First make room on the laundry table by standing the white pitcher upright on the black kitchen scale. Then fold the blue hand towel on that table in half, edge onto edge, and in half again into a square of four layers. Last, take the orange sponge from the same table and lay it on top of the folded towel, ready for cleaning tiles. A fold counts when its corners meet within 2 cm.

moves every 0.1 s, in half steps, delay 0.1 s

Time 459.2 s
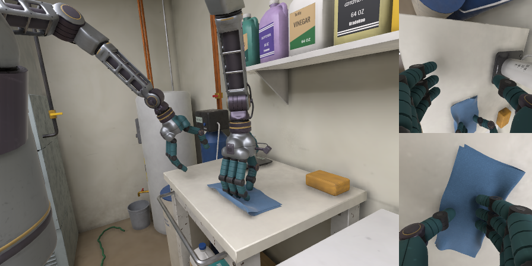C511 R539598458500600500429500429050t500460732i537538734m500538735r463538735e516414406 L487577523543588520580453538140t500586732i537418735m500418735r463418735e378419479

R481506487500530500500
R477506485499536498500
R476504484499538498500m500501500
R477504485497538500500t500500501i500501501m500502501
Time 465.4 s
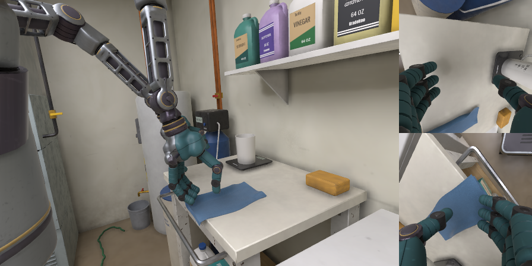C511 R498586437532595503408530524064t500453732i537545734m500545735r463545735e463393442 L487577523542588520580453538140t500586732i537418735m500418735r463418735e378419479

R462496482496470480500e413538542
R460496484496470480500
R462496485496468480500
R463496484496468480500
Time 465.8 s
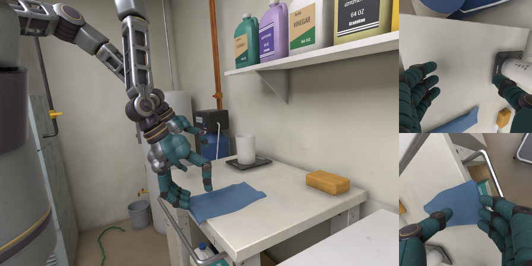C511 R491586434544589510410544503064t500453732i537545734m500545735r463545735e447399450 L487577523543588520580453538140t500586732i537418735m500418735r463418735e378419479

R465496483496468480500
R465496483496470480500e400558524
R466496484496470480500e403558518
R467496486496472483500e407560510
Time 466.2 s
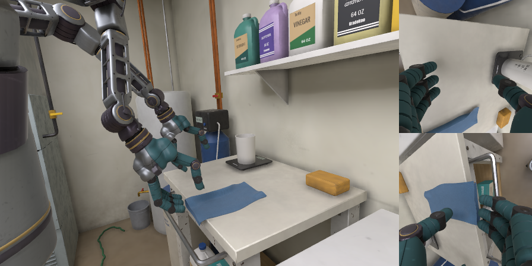C511 R484585432553583519419556481064t500453732i537545734m500545735r463545735e427410456 L487577523542588520580453538140t500586732i537418735m500418735r463418735e378419479

R474496488496478485500e437544506
R482496491499486490500e477530504
R492498496500494494500e497514503
Re501504502
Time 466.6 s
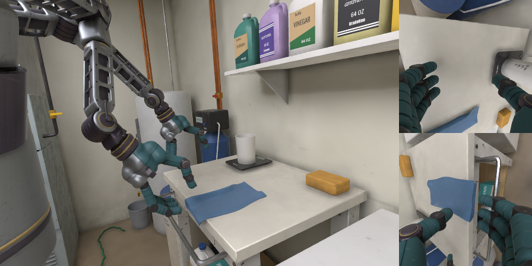C511 R478584430558577527430564467064t500453732i537545734m500545735r463545735e413420458 L487577523543588520580453538140t500586732i537418735m500418735r463418735e378419479

R499498498
hold
R497500497
R500512500500500497500
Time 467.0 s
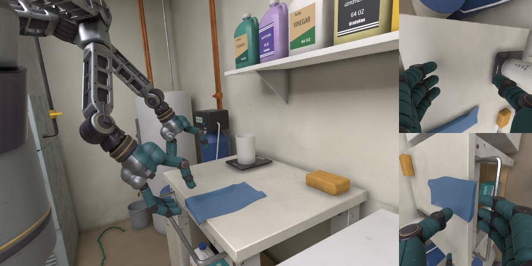C511 R478585430558577527431564467064t500453732i537545734m500545735r463545735e413420458 L487577523543588520580453538140t500586732i537418735m500418735r463418735e378419479

R504528502504498492500e505548506
R508552504507498486500e494592505
R513572503510500481500e472626500
R517580504512500480500e462638492
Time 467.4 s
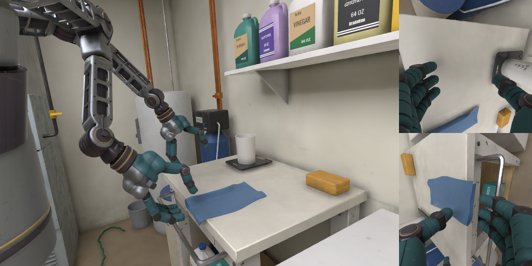C511 R480593431563572529435569468064t500453732i537545734m500545735r463545735e413430459 L487577523543588520580453538140t500586732i537418735m500418735r463418735e378419479

R521576509512498480500e490628488
R532550513507498486500e518582490
R538524515e531530497
R540502516501500502500e534496503
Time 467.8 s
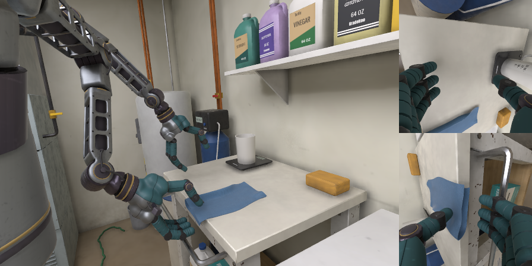C511 R486606433572561534445579473064t500453732i537545734m500545735r463545735e409456457 L487577523543588520580453538140t500586732i537418735m500418735r463418735e378419479

R531496516t500502500i500498500m500498500r500498500e531490503
R516492507t500503500i500499500m500499500
R503488500t500502500
R495488497
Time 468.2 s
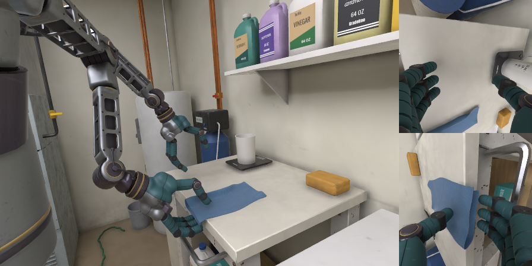C511 R492606436571562534444579474062t500454732i537544734m500544735r463544735e414455457 L487577523542588520580453538140t500586732i537418735m500418735r463418735e378419479

R493488495t500504499i500498500m500497500r500498500
R495488497t500502500i500499500m500499500
R495488497t500505500i500495500m500495500r500495500
R495488497t500505500i500495500m500495500r500495500
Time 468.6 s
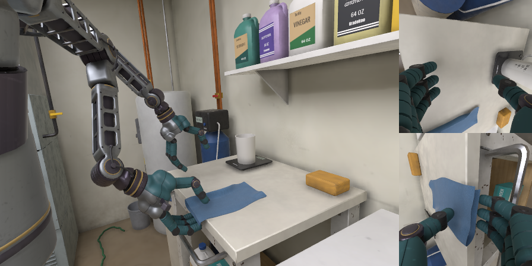C511 R491604435571562534444579473058t500457732i537543734m500542735r463542735e413453457 L487577523543588520580453538140t500586732i537418735m500418735r463418735e378419479

R495486497t500505500i500494500m500494500r500495500
R495486497t500505500i500495500m500495500r500495500
R496488498t500505500i500494500m500495500r500495500
R496488498t500505500m500495500r500495500
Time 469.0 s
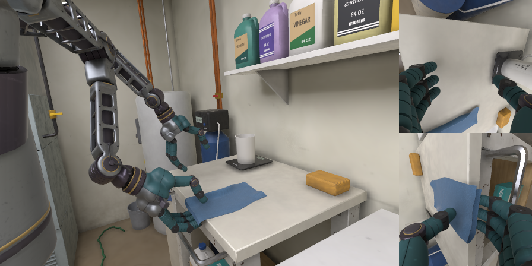C511 R490602435571562534444579473044t500463732i537536734m500535735r463535735e412451458 L487577523543588520580453538140t500586732i537418735m500418735r463418735e378419479

R496488498t500505500i500495500m500495500r500495500
R495488497t500505500i500495500m500495500r500495500
R495488497t500505500i500495500m500495500r500495500
R496490495t500505500i500495500m500495500r500495500
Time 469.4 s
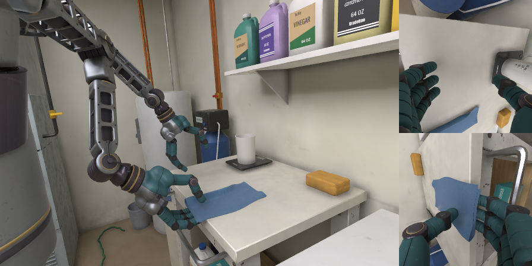C511 R489600435571562534444579473033t500469732i537530734m500530735r463529735e412449458 L487577523543588520580453538140t500586732i537418735m500418735r463418735e378419479

R496494495t500505500i500495500m500495500r500495500
R495496497t500505500i500495500m500495500r500495500
R495498497t500505500i500495500m500495500r500495500
R495500497t500505500i500495500m500495500r500495500
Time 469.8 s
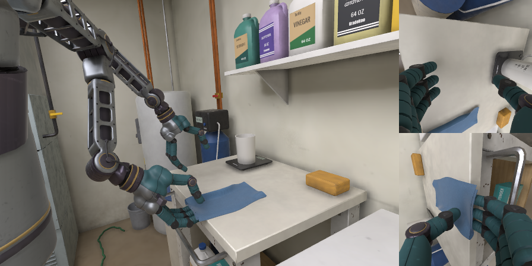C511 R488600434571562534444579473023t500473732i537525734m500524735r463524735e411449458 L487577523543588520580453538140t500586732i537418735m500418735r463418735e378419479

R495500497t500504500i500495500m500495500r500495500
R495498497t500504500i500495500m500495500r500495500
R495498497t500504500i500495500m500495500r500495500
Rt500504500i500495500m500495500r500495500
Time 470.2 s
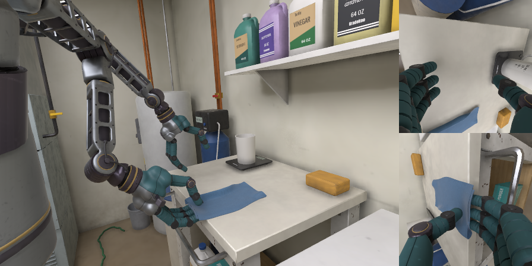C511 R488600434571562534444579473011t500479732i537518734m500518735r463518735e410450458 L487577523543588520580453538140t500586732i537418735m500418735r463418735e378419479

R495498497t500504500i500495500m500495500r500495500
Rt500504500i500495500m500495500r500495500
R497498497t500504500i500495500m500495500r500495500
Rt500504500i500495500m500495500r500495500
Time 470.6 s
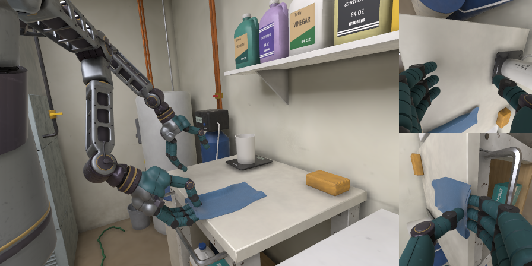C511 R487600434571562534444579473002t500483732i537513735m500513735r463512735e410450458 L487577523543588520580453538140t500586732i537418735m500418735r463418735e378419479

Rt500505500i500495500m500494500r500494500
Rt500506500i500495500m500493499r500494500
Rt500502499i500499500m500497499r500499500
Rt500508497i500497499m500493497r500496498
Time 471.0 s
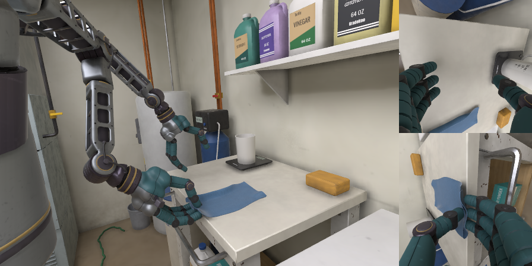C511 R487600434571562534444579473001t500483733i537508735m500513737r463508736e410450458 L487577523543588520580453538140t500586732i537418735m500418735r463418735e378419479

Ri500497499m500492497r500496498
hold
Rt500508497
hold
